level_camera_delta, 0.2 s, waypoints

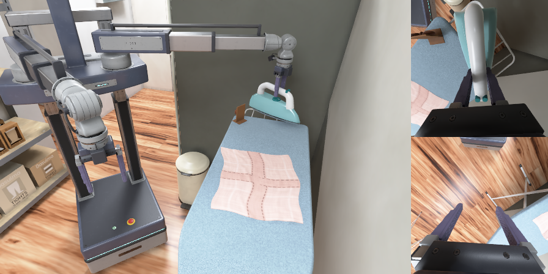R -275 485 498, 0 100 0, 89 0 45, 80. L 358 486 1113, 0 100 0, 80 0 61, 29. Camera 1509, 0 56 83, 100 0 0

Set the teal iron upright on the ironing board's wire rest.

R500499500500500500500 L500500519500482500471
